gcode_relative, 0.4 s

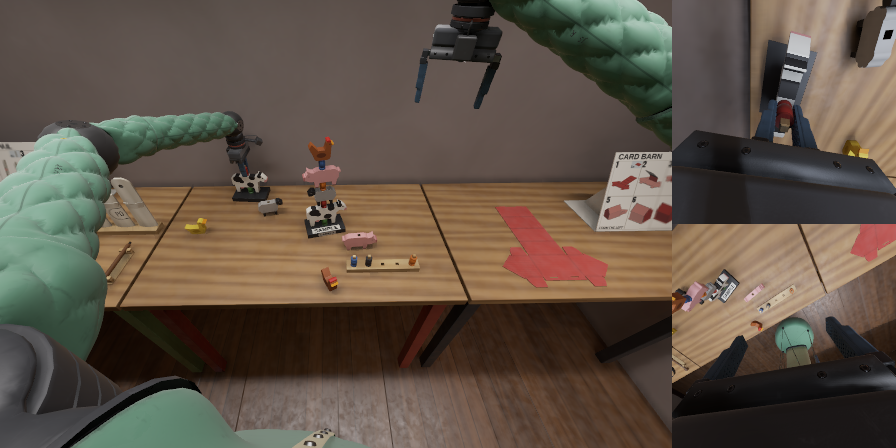R 761 -28 546, 0 0 -100, 0 -100 0, 110. L 920 673 128, 1 0 -100, -97 -24 -1, 21. Base. Camera 145 29 739, 68 21 -70, 30 -96 0

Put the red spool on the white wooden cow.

T2 G91 G1 X-0.1 Y-0.4 Z-0.2 A0.0 B0.0 C0.0 S55.8
